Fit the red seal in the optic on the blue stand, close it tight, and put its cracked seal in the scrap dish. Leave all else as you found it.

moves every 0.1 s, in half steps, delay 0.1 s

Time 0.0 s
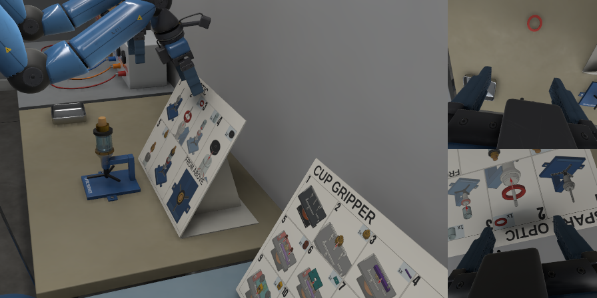C524 R486607580534593517468495595094e400586539 L439616671500600500534500406094e369583641

hold
B499502496
B496507485
B493513471
B490519458
B488524448
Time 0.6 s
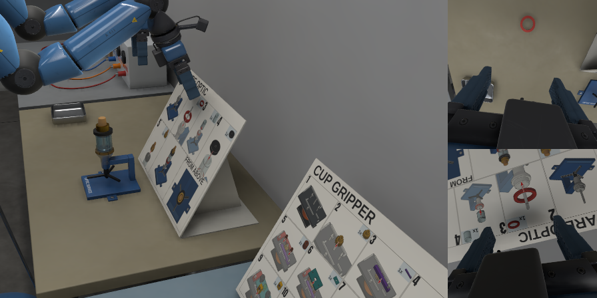C524 R483607570535593514476495597094e394586537 L443616665500600500526500403094e371583641

L496498502 B486528439
B485531432
B485533429
B485533429
B486531432
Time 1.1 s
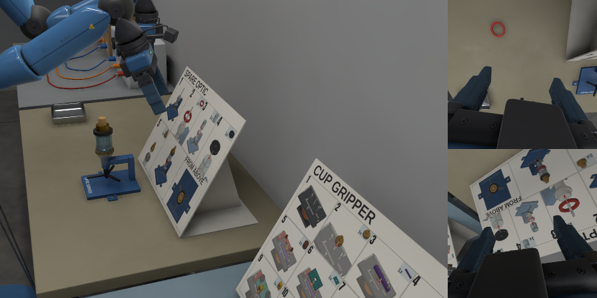C524 R466607543538593504502495600094e372586533 L452616645500600500500500400094e377583640

B487528438
B488524448
B490518459
B494512472
B497506487
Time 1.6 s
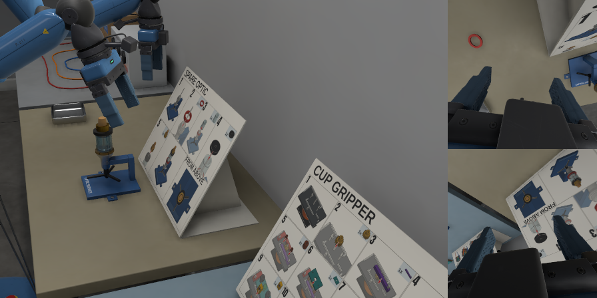C524 R451607527538592497520495598094e357586534 L456616629500600500482500402094e381583638

hold
hold
hold
R498498500
hold
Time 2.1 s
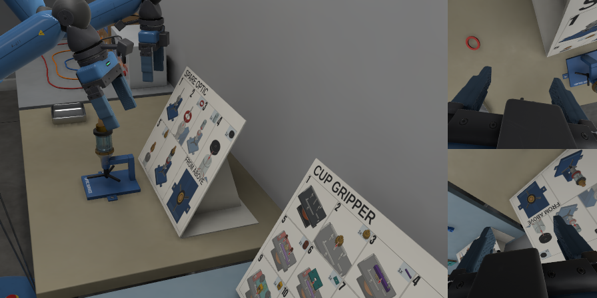C524 R451607526538593497520495598094e356586534 L456616628500600500482500402094e381583638

hold
hold
hold
hold
R490506526506508501476 L501522521501494494470
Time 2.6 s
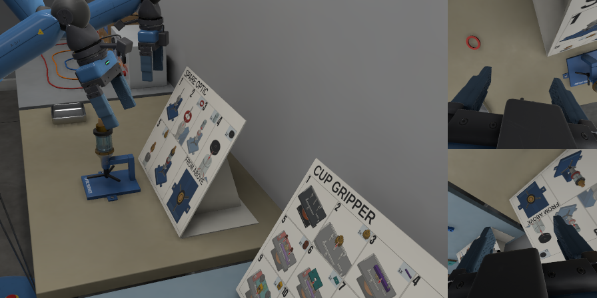C524 R451607526538593497520495598094e356586534 L456616629500600500482500402094e381583638

R478514556512518503500 L501546546503488486500
R471518577513526505500 L501560564502484482500
R468520589517530506500 L501568574503482480500
R467522593517530506500 L502574575501482478500
R468522591517530506500 L503574573501480478500
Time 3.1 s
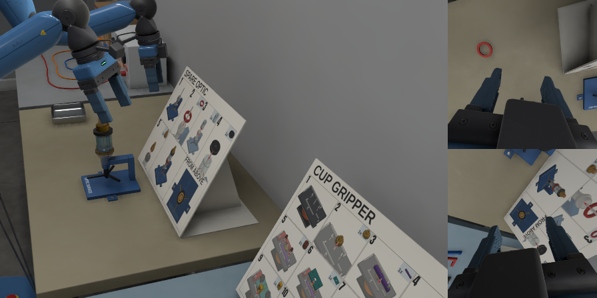C524 R444612547534594501544483588070e351589541 L457633646516599503497504400064e369590644

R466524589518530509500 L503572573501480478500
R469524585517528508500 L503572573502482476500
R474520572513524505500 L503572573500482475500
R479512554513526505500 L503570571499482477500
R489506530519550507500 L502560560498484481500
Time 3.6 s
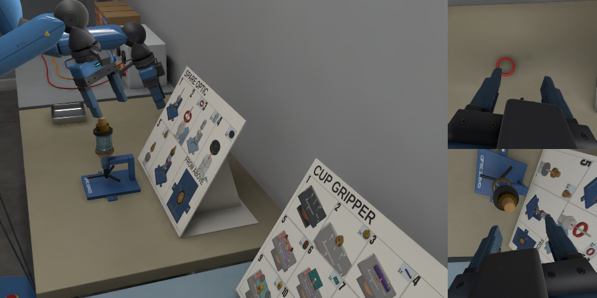C524 R436618568529595507567475570070e346591547 L458653666536593508516502401064e358594649

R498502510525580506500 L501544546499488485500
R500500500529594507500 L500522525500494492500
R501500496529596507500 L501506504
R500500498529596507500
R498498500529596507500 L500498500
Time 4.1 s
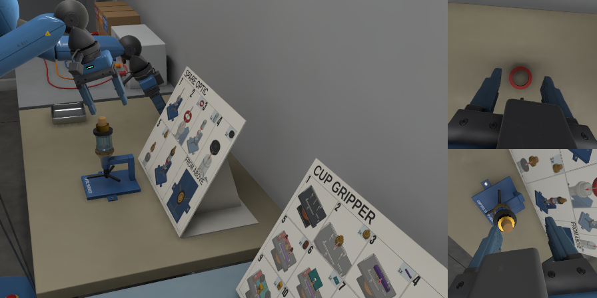C524 R436618569529595507595472488070e346591547 L458660672541591509521500402064e357594650

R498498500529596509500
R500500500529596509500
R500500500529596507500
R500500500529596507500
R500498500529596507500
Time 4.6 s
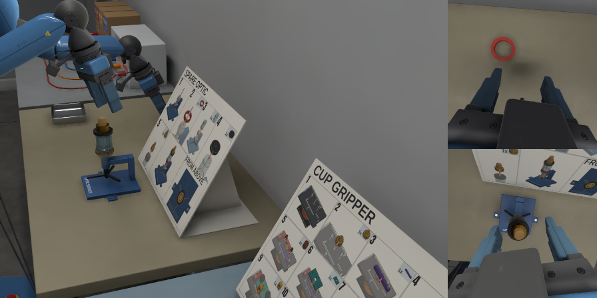C524 R436618569529596507546493412070e346591547 L458660672541591509521500402064e357594650

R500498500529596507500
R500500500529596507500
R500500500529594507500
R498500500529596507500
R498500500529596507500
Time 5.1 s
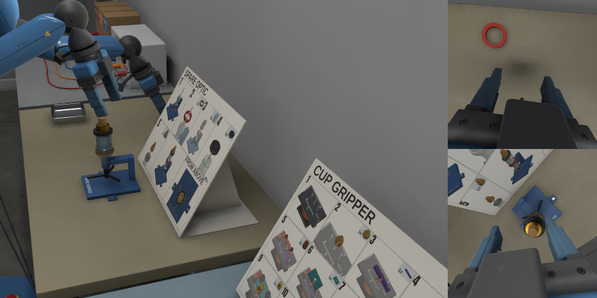C524 R436618569529595507457520412070e346591547 L458659672541591509521500402064e357594650

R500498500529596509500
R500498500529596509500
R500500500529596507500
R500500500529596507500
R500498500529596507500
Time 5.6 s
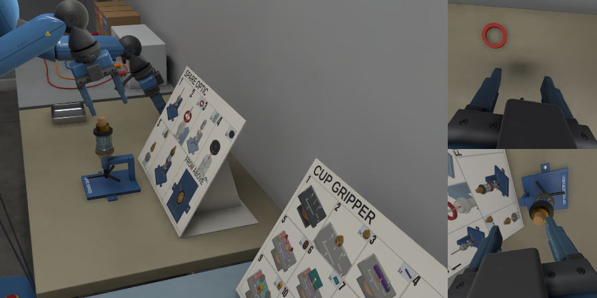C524 R436618569529596507405529489070e346591547 L458659672541591509521500402064e357594650

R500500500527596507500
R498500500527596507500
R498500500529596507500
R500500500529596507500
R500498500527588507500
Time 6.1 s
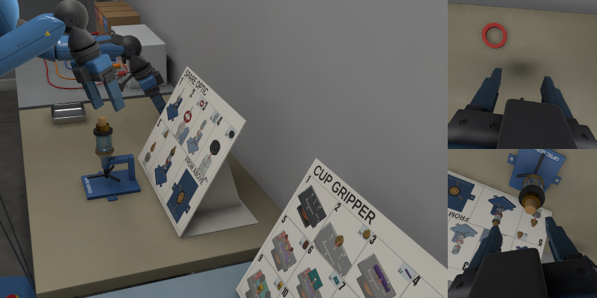C524 R436618569529596507436514576070e346591547 L458659672541591509521500402064e357594650

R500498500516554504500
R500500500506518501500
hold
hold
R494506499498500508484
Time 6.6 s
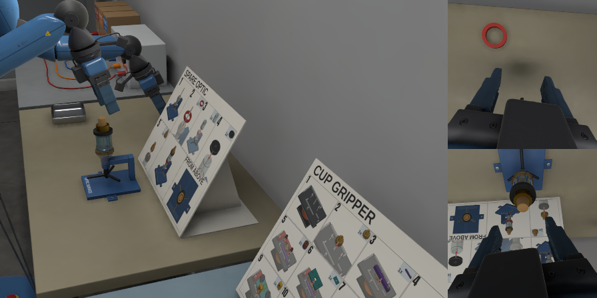C524 R436618569529595507456506590070e346591547 L458659672541591509521500402064e357594650

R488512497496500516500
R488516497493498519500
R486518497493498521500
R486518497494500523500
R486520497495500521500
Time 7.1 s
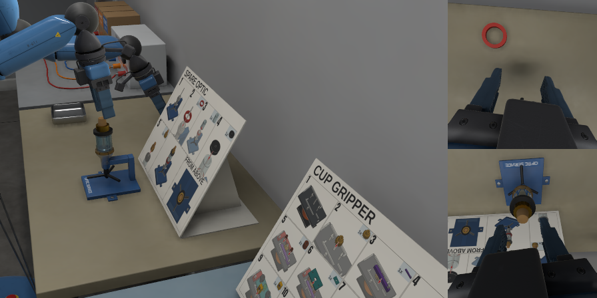C524 R432623569510599502455503589054e352588549 L458659672541591509521500402064e357594650

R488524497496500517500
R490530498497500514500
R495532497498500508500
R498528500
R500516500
